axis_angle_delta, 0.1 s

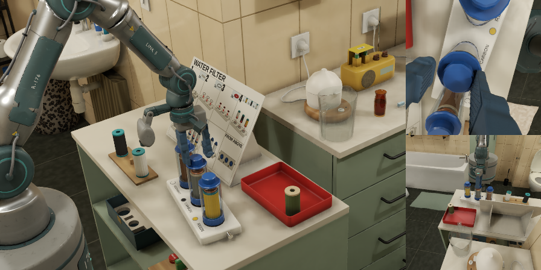R 465 226 963, 0 -1 -100, -97 -24 0, 48. Base. Camera 394 -1164 1838, 7 86 -50, 98 -14 -10

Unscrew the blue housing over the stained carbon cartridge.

position: 0.0 1.1 -0.1; rotation: 0.01 0.00 -1.00 31.3
base: 0.0 0.0 0.0
